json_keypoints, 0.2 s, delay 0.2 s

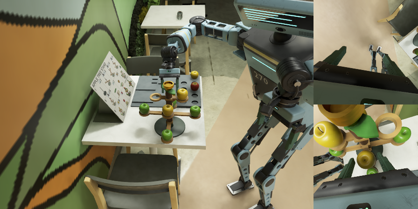R 481 -313 936, 23 49 -84, 87 -49 -5, 67. L 435 350 1177, 0 0 -100, 0 -100 0, 110. Base. Camera 963 743 1749, -28 -74 -61, -92 39 -5
{"right": {"points": [453.4, -371.2, 1036.7, 442.7, -290.9, 937.9, 518.6, -334.2, 933.3]}, "left": {"points": [435.0, 349.7, 1296.6, 435.0, 284.6, 1176.7, 434.9, 414.6, 1176.5]}, "base": [0.0, 0.0, 0.000]}

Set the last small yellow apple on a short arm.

{"right": {"points": [437.5, -395.7, 1062.3, 422.2, -315.4, 963.1, 503.6, -359.1, 958.3]}, "left": {"points": [435.2, 349.7, 1296.4, 435.2, 284.6, 1176.5, 435.0, 414.6, 1176.3]}}
